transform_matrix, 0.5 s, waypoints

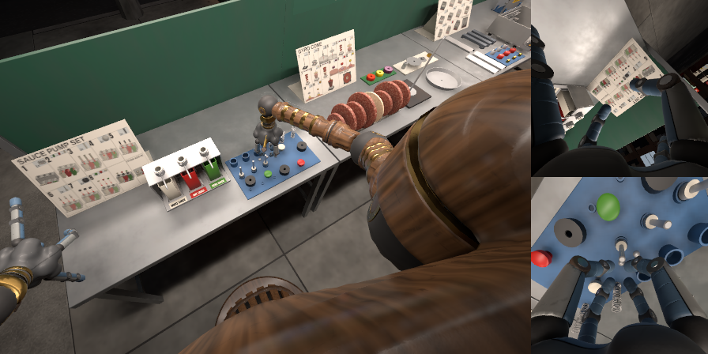R 699 -376 873, 0 0 -100, 99 13 0, 31, tips 0 -26 179, 25 0 179, 0 25 179, -25 0 179. L 570 439 1082, 75 2 -66, -3 100 0, 57, tips 0 39 179, 146 0 158, 0 -38 179, -145 0 158. Base. Camera 95 -31 1772, 45 -25 -86, -48 -88 0
right matrix: -0.127 0.992 -0.001 0.699 0.992 0.127 -0.004 -0.376 -0.004 -0.001 -1.000 0.873; gripper: 0.031; thumb: 0.000 -0.026 0.179; index: 0.025 0.000 0.179; middle: 0.000 0.025 0.179; ring: -0.025 0.000 0.179
left matrix: -0.659 -0.027 0.752 0.570 -0.019 1.000 0.019 0.439 -0.752 -0.002 -0.659 1.082; gripper: 0.057; thumb: 0.000 0.039 0.179; index: 0.146 0.000 0.158; middle: 0.000 -0.038 0.179; ring: -0.145 0.000 0.158
base: 0.000 0.000 0.000

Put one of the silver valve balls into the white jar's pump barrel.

right matrix: -0.127 0.992 0.003 0.698 0.992 0.127 0.003 -0.377 0.002 0.003 -1.000 0.824; gripper: 0.025; thumb: 0.000 -0.022 0.177; index: 0.020 0.000 0.176; middle: 0.000 0.021 0.176; ring: -0.020 0.000 0.176
left gripper: 0.058; middle: 0.000 -0.039 0.179; ring: -0.146 0.000 0.158
